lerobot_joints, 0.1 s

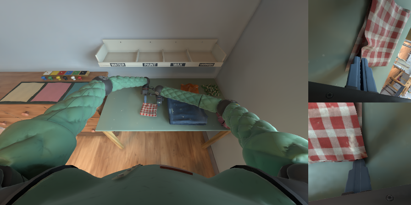R joints 52 25 -82 83 57 -77 -32, 766 -45 774, 0 0 -100, 100 0 0, 0. L joints 69 10 -113 43 117 -96 -60, 792 91 785, -71 3 -71, -71 0 71, 2. Torso joints 869. Base. Head 0 52. Camera 143 -1 1621, 61 0 -79, 0 -100 0
{"right_j1.pos": 52.5, "right_j2.pos": 25.3, "right_j3.pos": -81.6, "right_j4.pos": 82.5, "right_j5.pos": 56.7, "right_j6.pos": -77.2, "right_j7.pos": -31.9, "right_grip.pos": 0, "left_j1.pos": 68.8, "left_j2.pos": 10.0, "left_j3.pos": -112.5, "left_j4.pos": 43.1, "left_j5.pos": 116.9, "left_j6.pos": -95.9, "left_j7.pos": -60.3, "left_grip.pos": 2, "t1.pos": 869.4, "forward.pos": 0.0, "left.pos": 0.0, "turn_left.pos": 0.0, "pan.pos": 0.0, "tilt.pos": 51.9}

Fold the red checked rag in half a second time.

{"right_j1.pos": 52.4, "right_j2.pos": 25.3, "right_j3.pos": -81.6, "right_j4.pos": 82.5, "right_j5.pos": 56.7, "right_j6.pos": -77.2, "right_j7.pos": -31.9, "right_grip.pos": 0, "left_j1.pos": 69.1, "left_j2.pos": 10.7, "left_j3.pos": -112.5, "left_j4.pos": 44.6, "left_j5.pos": 116.7, "left_j6.pos": -95.2, "left_j7.pos": -59.5, "left_grip.pos": 15, "t1.pos": 869.3, "forward.pos": 0.0, "left.pos": 0.0, "turn_left.pos": 0.0, "pan.pos": 0.0, "tilt.pos": 51.9}
